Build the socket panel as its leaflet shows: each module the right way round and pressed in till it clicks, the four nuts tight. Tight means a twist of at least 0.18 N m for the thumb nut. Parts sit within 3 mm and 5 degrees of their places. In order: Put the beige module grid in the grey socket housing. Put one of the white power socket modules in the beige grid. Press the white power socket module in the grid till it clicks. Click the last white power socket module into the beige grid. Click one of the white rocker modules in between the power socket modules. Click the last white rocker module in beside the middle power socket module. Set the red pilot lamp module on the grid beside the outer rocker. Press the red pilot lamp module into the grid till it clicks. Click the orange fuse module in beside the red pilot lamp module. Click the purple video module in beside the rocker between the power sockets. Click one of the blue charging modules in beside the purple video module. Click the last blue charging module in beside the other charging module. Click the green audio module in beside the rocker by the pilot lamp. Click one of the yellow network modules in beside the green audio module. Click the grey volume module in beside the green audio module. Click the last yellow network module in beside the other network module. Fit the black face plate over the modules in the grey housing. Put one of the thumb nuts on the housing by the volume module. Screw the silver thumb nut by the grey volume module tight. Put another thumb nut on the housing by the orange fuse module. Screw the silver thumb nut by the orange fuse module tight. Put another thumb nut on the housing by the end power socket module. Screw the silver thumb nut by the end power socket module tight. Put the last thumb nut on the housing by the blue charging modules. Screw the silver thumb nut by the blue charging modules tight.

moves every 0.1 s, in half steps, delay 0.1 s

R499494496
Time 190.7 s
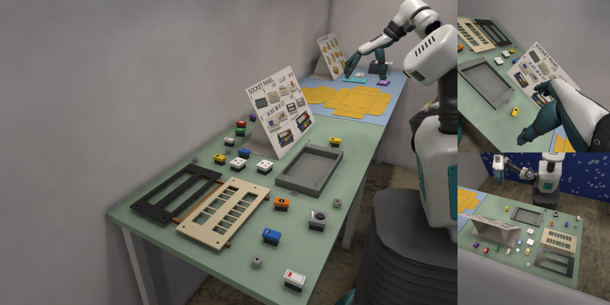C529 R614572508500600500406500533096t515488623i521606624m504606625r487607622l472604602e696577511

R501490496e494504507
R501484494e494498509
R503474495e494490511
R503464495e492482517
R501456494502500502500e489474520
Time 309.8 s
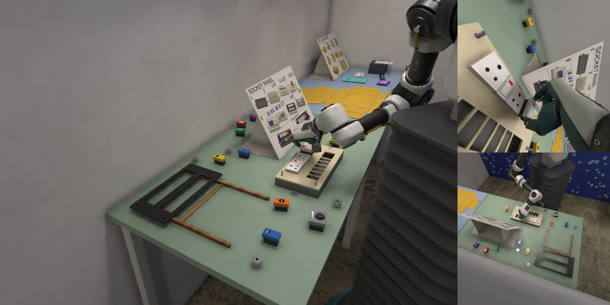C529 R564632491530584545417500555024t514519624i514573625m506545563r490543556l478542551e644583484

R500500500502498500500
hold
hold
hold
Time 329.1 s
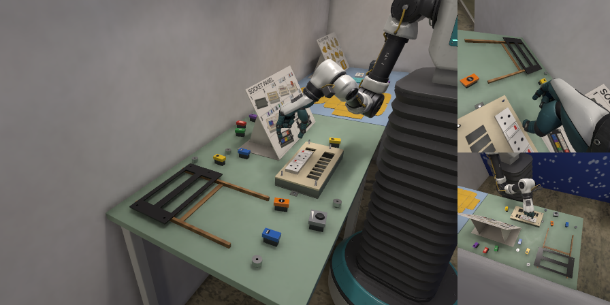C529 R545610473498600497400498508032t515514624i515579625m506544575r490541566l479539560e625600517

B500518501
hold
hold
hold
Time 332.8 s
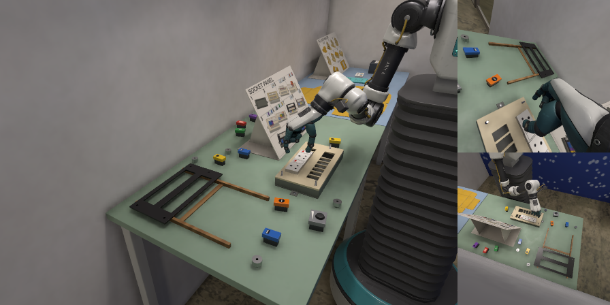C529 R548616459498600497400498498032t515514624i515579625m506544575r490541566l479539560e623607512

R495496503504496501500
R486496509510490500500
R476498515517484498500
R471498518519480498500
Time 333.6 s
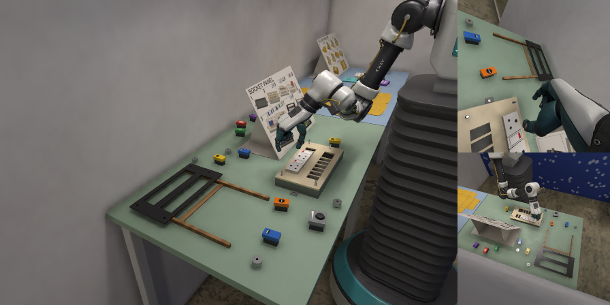C529 R541616465499599514402502481032t515514624i515579625m506544575r490541566l479539560e613603517

R465496529524476493500
R464494531522474493500
R463496531521476490500
R458496532521474488500
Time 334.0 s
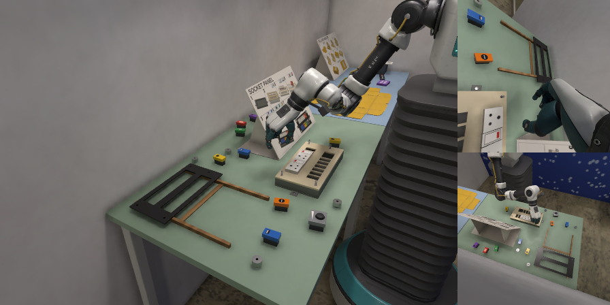C529 R534616472500596529407511465032t515514624i515579625m506544575r490541566l479539560e604598522

R456496533521474486500
R455494535520474486500
R456492540518474485500
R456490541514474485500
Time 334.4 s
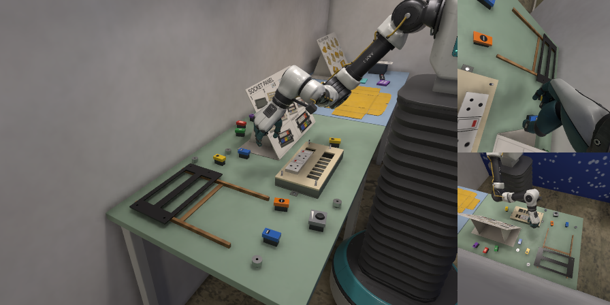C529 R525616479503590542416525452032t515514624i515579625m506544575r490541566l479539560e594591526

R451490545512474482500
R449490546510474482500
R448488552506474481500
R447488556502474480500
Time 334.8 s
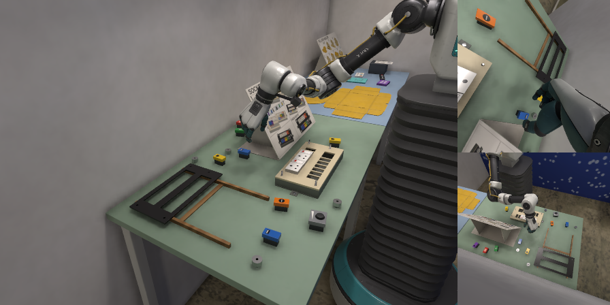C529 R516615488505586551429539441032t515514624i515579625m506544575r490541566l479539560e586583530

R448484558498474481500
R451484557493476484500
R452482561488478487500
R453484565486480489500
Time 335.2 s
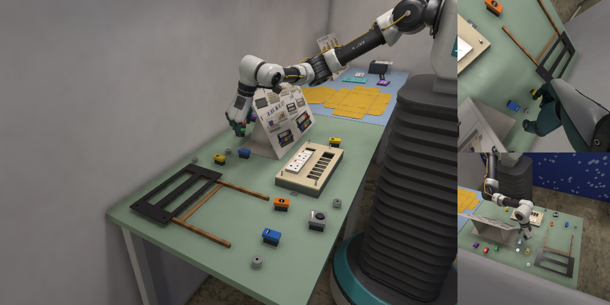C529 R505612499507585552446547430032t515514624i515579625m506544575r490541566l479539560e579572535

R454484570483480492500
R458486569482482496500
R469486567484480498500
R477486567485478501500
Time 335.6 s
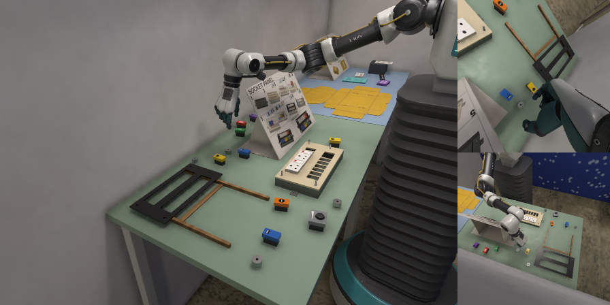C529 R496610512506590544459542419032t515514624i515579625m506544575r490541566l479539560e575561541

R488488565489474502500
R496494563493472503500
R504498556497470503500
R507500551501468504500
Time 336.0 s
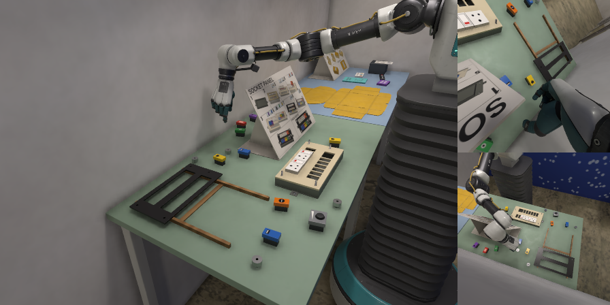C529 R492609524499593537473536410032t515514624i515579625m506544575r490541566l479539560e574552547

R510500547505466503500
R513502544505466503500
R516504540507466504500
R518506541508466502500
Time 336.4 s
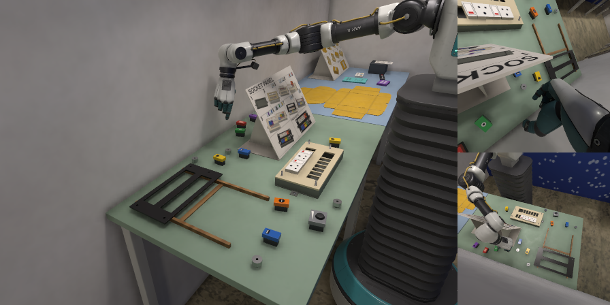C529 R492610534489592537493537407032t515514624i515579625m506544575r490541566l479539560e575546551

R520508537508466502500
R520510539508466502500
R520512539510466502500
R520516541508466502500
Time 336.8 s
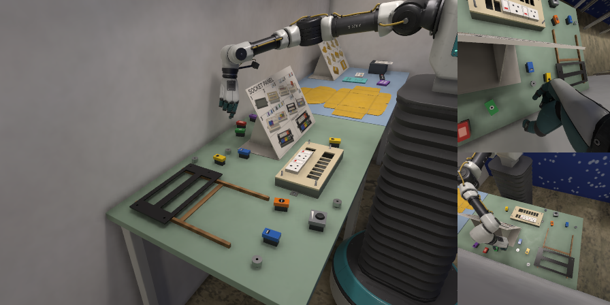C529 R494613542478590538514542410032t515514624i515579625m506544575r490541566l479539560e575539555

R521520544508468502500
R522524548508468502500
R524530548507474504500
R527532545503480503500
